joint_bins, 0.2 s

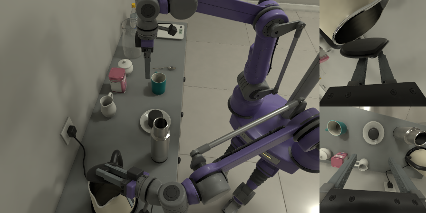R joints 31 6 68 4 84 7, 375 -401 362, 0 -1 -100, 62 78 0, 80. L joints -14 43 94 72 52 -117, 697 -193 273, 38 -88 -29, 84 20 50, 23. Torso joints 296. Camera 755 127 936, -40 -48 -78, -78 62 2

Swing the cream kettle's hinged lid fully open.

128 128 128 128 128 128 255 126 124 126 121 123 122 64 128
